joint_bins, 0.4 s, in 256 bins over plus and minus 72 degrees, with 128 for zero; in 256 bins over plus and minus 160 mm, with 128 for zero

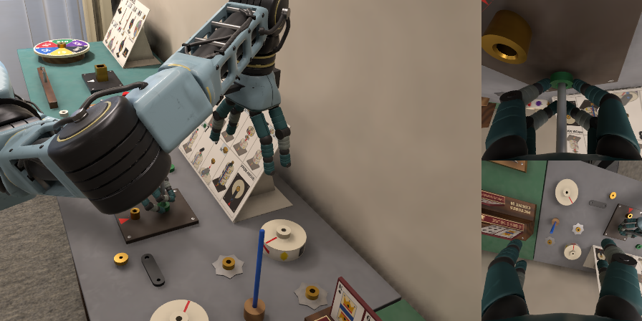R joints 2 112 21 104 118 -105 -68, 373 -404 404, 0 0 -100, 0 100 0, 112, tips 19 -66 131, 19 66 131, -19 66 131, -19 -66 131. L joints 32 28 -71 110 15 -57 -54, 438 -44 43, 51 -45 -73, 66 75 0, 28, tips 18 22 131, 19 -22 131, -19 -7 127, -19 7 126. Torso joints 781. Base. Camera -70 -842 768, 59 61 -53, 74 -67 5

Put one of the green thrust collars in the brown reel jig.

128 128 128 128 128 128 128 255 128 128 128 128 128 128 128 128 128 128 128 128 128 128 128 127 128 129 128 29 129 132 129 128 122 131 128 122 130 128 134 130 128 128 128 128
